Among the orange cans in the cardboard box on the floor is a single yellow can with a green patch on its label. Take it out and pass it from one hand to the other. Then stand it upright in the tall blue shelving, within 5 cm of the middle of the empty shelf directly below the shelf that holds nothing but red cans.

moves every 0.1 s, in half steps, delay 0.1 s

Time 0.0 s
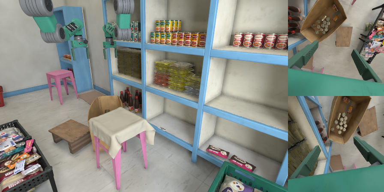C522 R424566643498600500428499431104e464508557 L374559593498600499428498431104e374507499

hold
E509498
E533494
E566487
E600481
E626475
E638473
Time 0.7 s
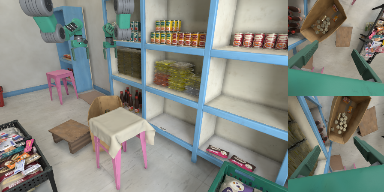C522 R424566643498600500428499431104e464508557 L374559593498600499428498431104e374507499

E634474
E615478
E583484
hold
hold
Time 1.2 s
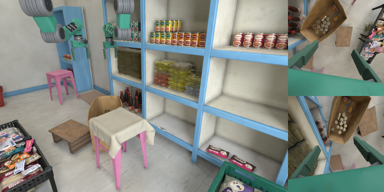C522 R424566643498600500428499431104e464508557 L374559593498600499428498431104e374507499

hold
hold
hold
hold
hold
R500496508509482498480 L490508490502496500480
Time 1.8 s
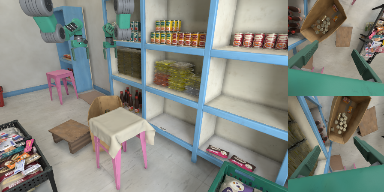C522 R424566643498600500428499431104e464508557 L374559593498600499428498431104e374507499

R501492516520462494500 L478518479502494502500
R499484528535438488500 L463532462503490505500
R495476536544424484500 L454536454505486505500
R487462544549416481500 L447540449505484505500
R479452547549416479500 L444542450505484507500
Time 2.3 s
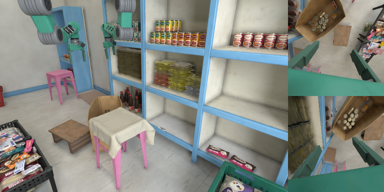C522 R423562649501597522462521410092e467508552 L367565586496600501433498426096e374509492

R470442549551416477500 L444544450505484507500
R462434548552416475500 L444544450505484507500
R455426540554418472500 L445544447505484507500
R450418535557422470500 L443544446505484507500
R443408530559424469500 L443544446507482507500
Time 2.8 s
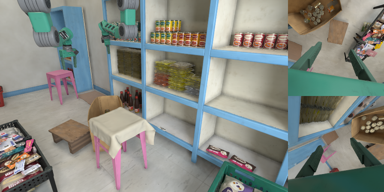C522 R415547659492581559531558425084e474506545 L354575574491599504444498417084e375510479

R436400524561428469500 L442544444504482509500
R432392515566430466500 L442544444504482509500
R429386507568432464500 L442546444504482509500
R430384494570438465500 L442546444504482509500
R431382487574442466500 L442546442502482509500
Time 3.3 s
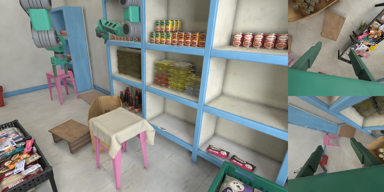C522 R399523662468549581576564491084e481503540 L340586561484599506456498410084e379510469

R432380474578446464500 L440544443504484509500
R432376464582450465500 L440546441504484509500
R434374452584456465500 L440546439504482509500
R440376441586460468500 L444544444502482509500
R446380432590466469500 L459530461501488506500
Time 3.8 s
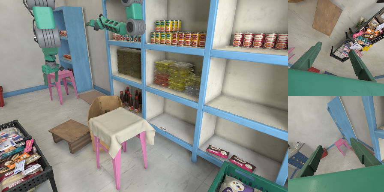C522 R384495654443508582581523554084e487500537 L326597547477597506470499405084e385509464

R451386425591470471500 L476518479501494504500
R455402418594476469500
R460420415592480467500 L496502497500498502500
R462438411594484465500
R465452410593488463500
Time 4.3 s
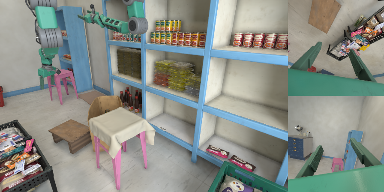C522 R373472635424473559565455562084e490498536 L322600543474596505474498403084e387509465

R465470406595488463500
R464484403593488463500
R466504402592488465500
R466518402592486465500
R470538404593484463500
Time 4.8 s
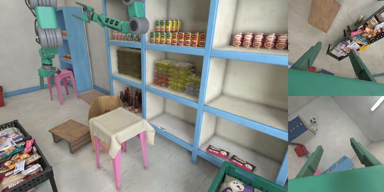C522 R365468613410465527539409512084e492498535 L322600543474596505474498403084e387509465

R473552409595484463500
R480570415593482463500
R487584420593480461500
R495598430592478459500
R504612440590474458500
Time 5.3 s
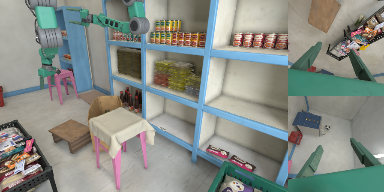C522 R361482593401487493515417446084e493498535 L322600543474596505474498403084e387509465

R515622452588472458500
R525628464586470458500
R539632479585468453500
R549632491581466453500
R554616504570468457500
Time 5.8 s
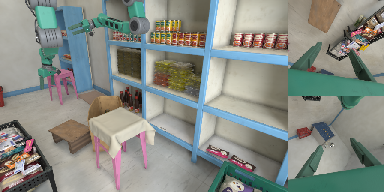C522 R366510585408533477512468406084e493498535 L322600543474596505474498403084e387509465

R551594510554472462500
R540566512538480471500
R529544510526486481500
R515522505512494490500
R508508502505498495500
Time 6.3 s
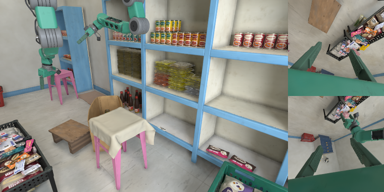C522 R375527587424562479526499403084e492499535 L322600543474596505474498403084e387509465

hold
hold
hold
B500500498
B501500492
B503499483
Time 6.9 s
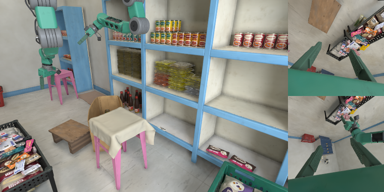C522 R376528587425563480526500403084e493499535 L322600544474596505474498404084e387509465

B505499474
B507498465
B508498456
B509497448
B510497441
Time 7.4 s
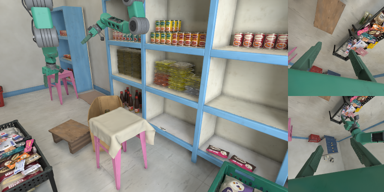C522 R382528594423563489514500401084e492499530 L323600558475596508463498407084e380509470

B512496434
B513496430
B514496424
B514495420
B514495417
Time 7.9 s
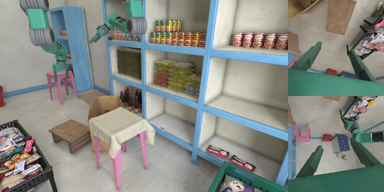C522 R398528607423563508489500401084e489499518 L332600586478596514441498419084e366510487

B515495415
B515495413
B515495413
B515495415
B515495416
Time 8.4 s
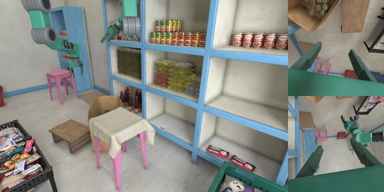C522 R422528616429563531460500408084e481499504 L352600617483596520419498441084e354510512

B515495418
B513496424
B512496429
B512496433
B511497440
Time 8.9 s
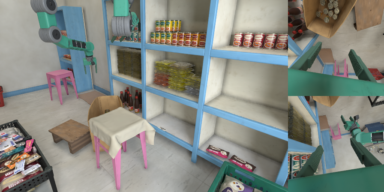C522 R444528618440563549436500423084e470499494 L378600638489596524406498466084e351510537

B509497447
B508498456
B507498463
B505499472
B503499481
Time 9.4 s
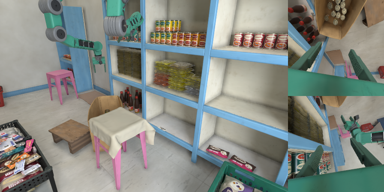C522 R458528617449563559424500435084e462499489 L395600647493596526402498482084e352510553

B501500491
hold
hold
hold
hold
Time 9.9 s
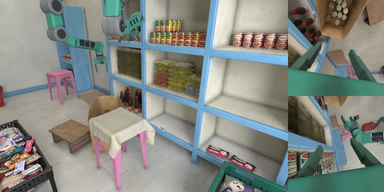C522 R460528616451563560423500437084e460499488 L398600648494596526401498484084e353509556

hold
R500506500 L500506500
R500514500e500514500 L500514500e500514500
R500524500e500526500 L500524500e500526500
R500534500e500538500 L500534500e498538499
R500540500e500542500 L500542500e500542500
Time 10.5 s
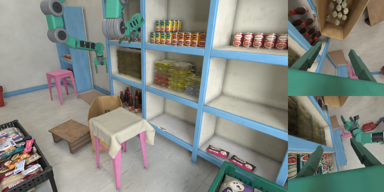C522 R460531616451563560423500437084e460501488 L398603648494596526401498484084e353512556

R500550500e500546500 L500550500e502546501
R500558500e500548500 L500558500e500548503
R500558500e500548500 L500556500e502548501
R500552500e500548500 L500552500e500548500
R500546500e500548500 L500546500e500548500
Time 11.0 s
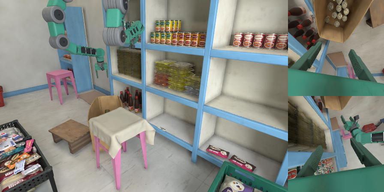C522 R460543616451563560423500437084e460511488 L398615648494596526401498484084e353522557

R500546500e500546500 L500546500e500548500
R500548500e500546500 L500548500e500548500
R500550500e500548500 L500550500e500548500
R500546500e500550500 L498548499e500548500
R500546500e500548500 L498548499e498548499
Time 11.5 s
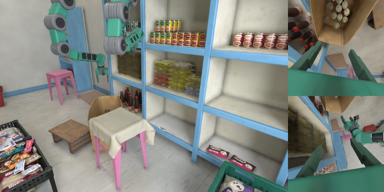C522 R460555616451563560423500437084e460522488 L398627648494596526401498484084e353534557

R500546500e500548500 L500546500e498548499
R500548500e500548500 L500546500e500548500
R500546500e500548500 L500546500e500548500
R500548500e500548500 L500548500e500548500
R500550500e500548500 L500550500e500548500
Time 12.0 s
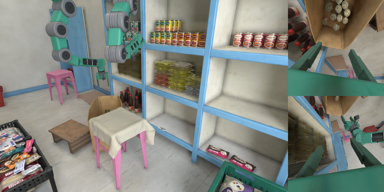C522 R460566616451563560423500437084e460534488 L398638648494596526401498484084e353545556

R500548500e500548500 L500548500e500548500
R500548500e500548500 L500550500e500548500
R500546500e500548500 L500546500e500548500
R500546500e500548500 L500546500e500548500
R500546500e500548500 L500546500e500548500
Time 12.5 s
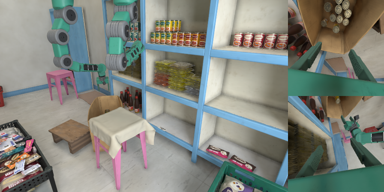C522 R460577616451563560423500437084e460545488 L398649648494596526401498484084e353556557

R500546500e500548500 L500548500e500548500
R500548500e500548500 L500548500e500548500
R500548500e500548500 L501548498e500548500
R500550500e500548500 L500548500e500548500
R500548500e500548500 L500548500e500548500
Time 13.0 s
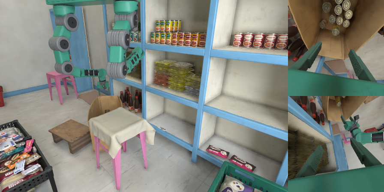C522 R460588616451563560423500437084e460556488 L398660648494596526401498484084e353567557

R500548500e500548500 L500548500e500548500
R500544500e500548500 L500544500e498548499
R500538500e500548500 L500538500e500546497
R500530500e502542501 L500530500e498540496
R500520500e500528500 L500520500e498526499
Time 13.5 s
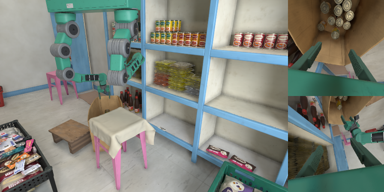C522 R460598616451563560423500437084e460568488 L398671648494596526401498484084e353579556

L500510500
R500504500
hold
hold
hold
L500524507
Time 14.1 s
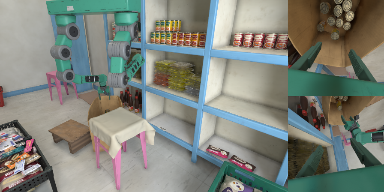C522 R460600616451563560423500437084e460571488 L398673648494596526401498484084e353582556

L498552516
L500588524
L501608533
L500624534
L499624536
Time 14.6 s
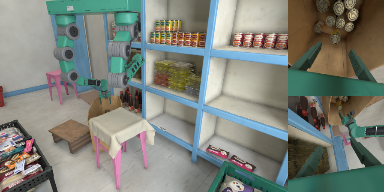C522 R460600616451563560423500437084e460571488 L398689653494596526401498484084e357585563

L497612532
L498596528
L498580520
L498564516
L499546512
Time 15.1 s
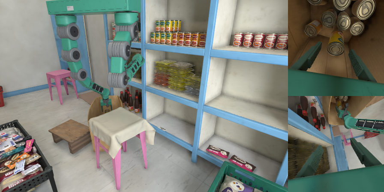C522 R460600616451563560423500437084e460571488 L397713659494596526401498484084e368587581

L500530507
L500516503
hold
hold
hold
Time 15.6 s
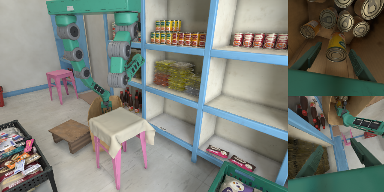C522 R460600616451563560423500437084e460571488 L398718661494596526401498484084e372586590

hold
L500500500500500500460
L500500500500500500460
L500500500500500500460
hold
L500500500500500500460
hold
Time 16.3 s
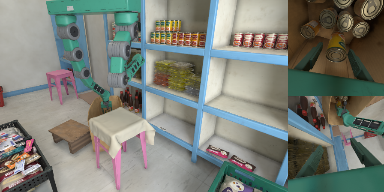C522 R460600616451563560423500437084e460571488 L397718661494596526401498484072e372586590

hold
hold
hold
hold
hold
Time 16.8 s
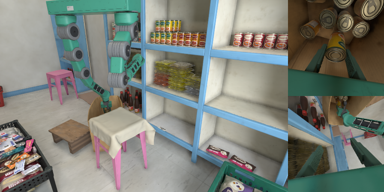C522 R460600616451563560423500437084e460571488 L397718661494596526401498484052e372586590

hold
hold
hold
L500484500
L500464497
L501434496500502500500
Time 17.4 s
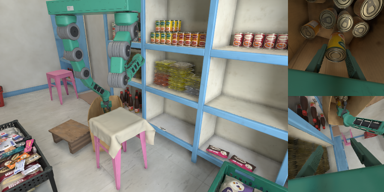C522 R460600616451563560423500437084e460571488 L397717660494596526401498484052e372586589

L500412493
L503384492500506500500
L505368493500510500500
L504358491500516500500
L504356488500522500500
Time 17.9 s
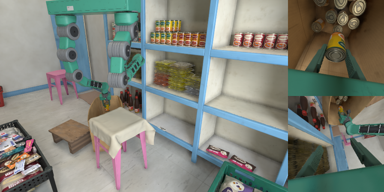C522 R460600616450563560423500437084e460571489 L398693658495596526401498489052e363586571

L503354485500530500500
L505358482500538500500
L511358481500550500500
L519362477499560502500
L532372476500568500500
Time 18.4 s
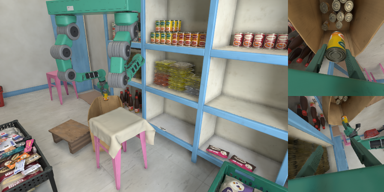C522 R460600616451563560423500437084e460571489 L399659654503596526402498518052e355581556

L541390473500572500500
L551410472500574500500e494500498
L557424471500574500500
L562434471500576500500
L563440469498576499500
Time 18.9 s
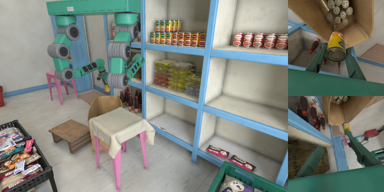C522 R460601616451563560423500437084e460572489 L409636647517596521428498569052e352579553

L566448468498576499500
L566454468498576499500
L568456470500576500500
L567458467500576500500
L567456467500574500500
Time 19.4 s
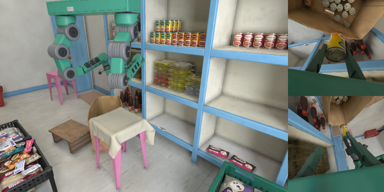C522 R460600616451563560423500437084e460572489 L424624640525596507481498598052e354579560

L564458464498574499500
L563456466498574499500
L563456466498576499500
L563456466500576500500
L560458467500572500500
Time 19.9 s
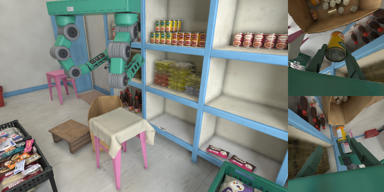C522 R460600616451563560423500437084e460572489 L439614632525596491540498591052e361579571

L551462472500564500500
L541470477498550499500
L528478485498536499500
L519486491500524500500
L511492495500514500500
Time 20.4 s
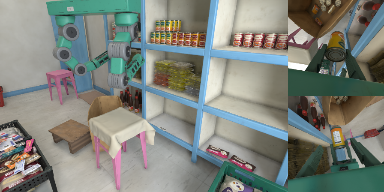C522 R460600616451563560423500437084e460572489 L449607627519596481575498566052e370576580

L504496498
hold
hold
hold
B499499500
B496494500
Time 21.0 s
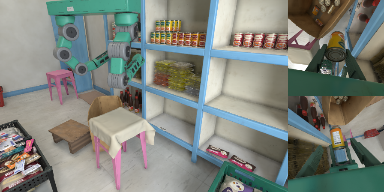C522 R460600616451563560423500437084e460572489 L450607626518596480578498563052e372575581

B493488500
B488480500
B484474500
B480467500
B477462500
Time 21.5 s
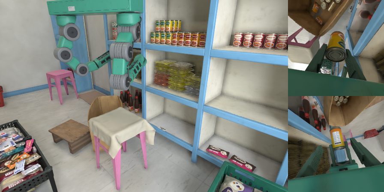C522 R465600610451563560423500437084e466572482 L455606620518596480578498563052e377575574

B474456500
B471451501
B469447501
B466444500
B464441500
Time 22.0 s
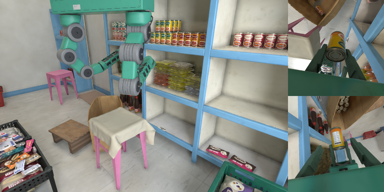C522 R481600588451563560423500437084e482572460 L471607598518596480578498563052e393575552

B463439500
B462436500
B461434500
B461434500
B462436501
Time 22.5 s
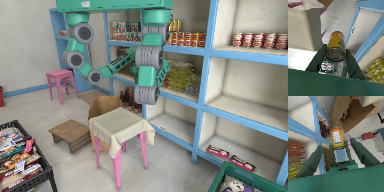C522 R503600558451563560423500437084e504572430 L493607568518596480578498563052e415575522

B462437501
B463439500
B465442500
B467445500
B470449500
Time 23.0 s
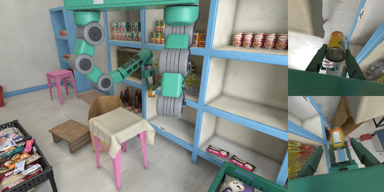C522 R526600527451563560423500436084e527572400 L516607538518596480578498563052e437575492

B472453500
L498498503 B475459500
B478464500
B482470500
B486476500
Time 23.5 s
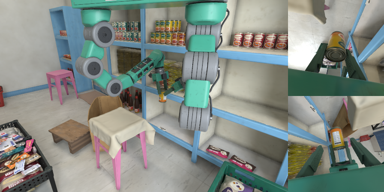C522 R542600505451563560423500436084e543572378 L532607516518596480578498563052e454575470

B490483500
B494490500
hold
hold
hold
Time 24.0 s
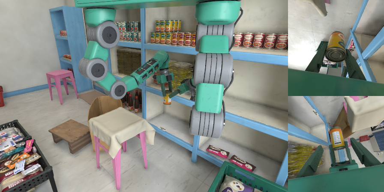C522 R548600498451563560423500436084e548572371 L538607508518596480578498563052e459575463

hold
hold
hold
hold
hold
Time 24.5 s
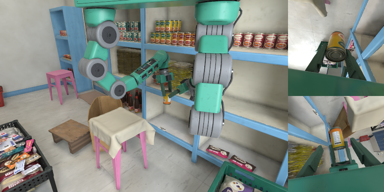C522 R547600498451563560423500436084e548572371 L538607509518596480578498563052e459575463

R488514514
R475532529
R459554547
R452562557
R455558554
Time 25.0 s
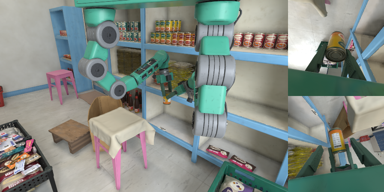C522 R543606503450563560423500436084e553574373 L538607509518596480578498563052e459575463

R463546542
R475532529
R484522518
R492512511
R497506505
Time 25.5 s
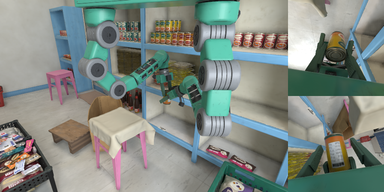C522 R535616513450563560423500436084e560579380 L538607509518596480578498563052e459575463

hold
hold
hold
R500498500500502500460
R500498500500502500460
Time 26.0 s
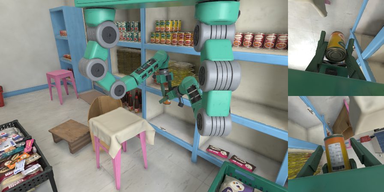C522 R535617513450563560423500436084e560579381 L538607509518596480578498563052e459575463

R500500500500500500460
hold
R502500501500500500462
hold
hold
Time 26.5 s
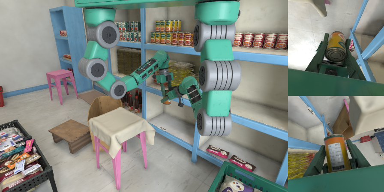C522 R535616513451563560422500437056e560579381 L538607509518596480578498563052e459575463

hold
hold
hold
R500500500
hold
